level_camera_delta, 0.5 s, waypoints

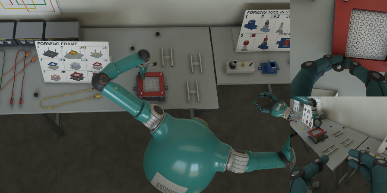R 663 1463 499, -66 45 61, 66 -4 75, 40, tips 0 -29 146, 12 28 146, -12 28 146. L 50 1681 733, 0 100 0, 9 0 -100, 12, tips 0 20 146, 12 1 139, -12 -20 147. Base. Camera 1784, 4 94 33, 100 -4 0

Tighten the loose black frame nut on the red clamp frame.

R499500501500500500499t500500500i500499500m500500499 L495500502500500501544t500517498i500458507m500486500 B500500500
